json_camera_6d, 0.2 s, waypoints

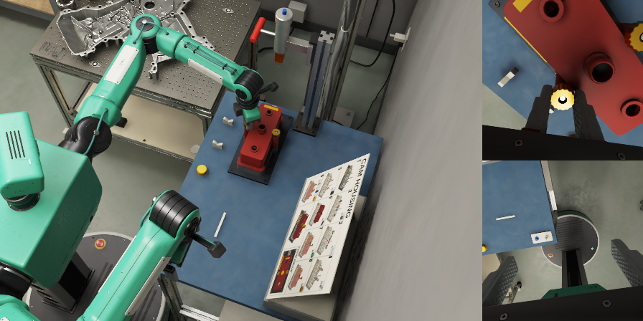R -125 200 1198, -1 48 88, -34 82 -45, 110. L 22 -126 1822, 0 48 88, 32 83 -45, 25. Base. Camera 1672, 1 -48 -88
{"right": {"position": [-0.125, 0.200, 1.198], "rotation": [0.939, 0.307, -0.156, -0.344, 0.822, -0.453], "gripper": 0.110}, "left": {"position": [0.022, -0.126, 1.822], "rotation": [0.948, -0.279, 0.156, 0.319, 0.833, -0.452], "gripper": 0.025}, "base": [0.000, 0.000, 0.000]}

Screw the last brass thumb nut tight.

{"right": {"position": [-0.125, 0.200, 1.198], "rotation": [0.939, 0.307, -0.156, -0.344, 0.822, -0.453], "gripper": 0.110}, "left": {"position": [0.021, -0.126, 1.822], "rotation": [0.988, 0.135, -0.068, -0.151, 0.867, -0.475], "gripper": 0.000}, "base": [0.000, 0.000, 0.000]}
